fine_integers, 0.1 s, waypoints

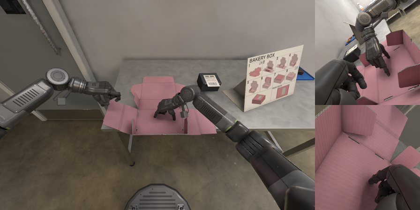R 486 -36 814, 1 1 -100, 17 99 1, 66, tips 15 -9 123, 15 99 125, 6 44 74, -10 41 66, -22 39 60. L 475 207 949, 6 -32 -95, -18 93 -33, 18, tips 17 -23 107, 17 -69 108, 6 -44 74, -10 -40 66, -22 -39 59. Base. Head 0 48. Camera 81 1 1398, 65 0 -76, 0 -100 0
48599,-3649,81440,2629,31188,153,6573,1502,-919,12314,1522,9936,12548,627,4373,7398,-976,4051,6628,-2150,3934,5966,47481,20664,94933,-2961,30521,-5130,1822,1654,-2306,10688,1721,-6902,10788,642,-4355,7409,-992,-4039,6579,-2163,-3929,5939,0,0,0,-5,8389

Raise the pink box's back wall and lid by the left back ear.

48361,-3841,80014,2626,31287,-131,5176,1521,-396,12391,1546,8720,12727,628,4374,7408,-978,4054,6641,-2089,3921,5869,54524,15193,93666,-2178,30468,-4576,1362,1705,-2677,10689,1687,-6595,10789,643,-4345,7296,-1007,-4004,6503,-2117,-3905,5941,-3,-17,6,-26,8365
